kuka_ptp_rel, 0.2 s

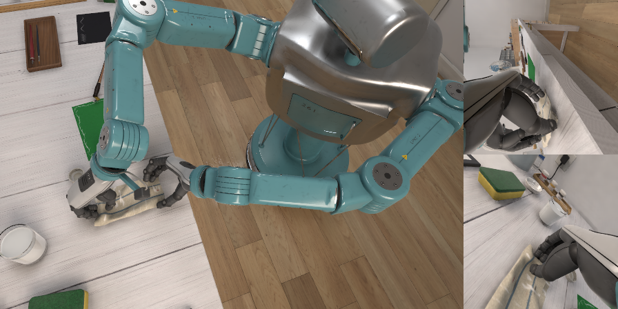R joints -30 134 53 87 78 -73 84, 716 -369 765, -3 3 -100, 73 -69 -4, 15, tips 15 33 124, 21 64 125, 4 63 125. L joints 118 -15 -88 53 116 -37 -90, 626 -285 765, 53 -50 -69, 64 77 -6, 53, tips 15 -13 124, 21 -80 126, 4 -81 125. Torso joints 7. Camera 840 -50 1430, -49 -16 -86, -42 91 7

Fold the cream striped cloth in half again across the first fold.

R: PTP_REL {A1 0.17, A2 -0.14, A3 -0.18, A4 0.76, A5 -0.73, A6 0.11, A7 0.86}
R: GRIP(6.2)
R: SET_thumb({thumb_x 0.0, thumb_y 3.7, thumb_z -1.4})
R: SET_index({index_x 0.0, index_y -1.9, index_z -0.5})
R: SET_middle({middle_x 0.0, middle_y -2.4, middle_z -1.0})
L: PTP_REL {A1 0.02, A2 0.03, A3 -0.01, A4 0.06, A5 -0.01, A6 0.02, A7 0.04}
L: GRIP(52.1)
L: SET_index({index_x 0.5, index_y 0.3, index_z -1.2})
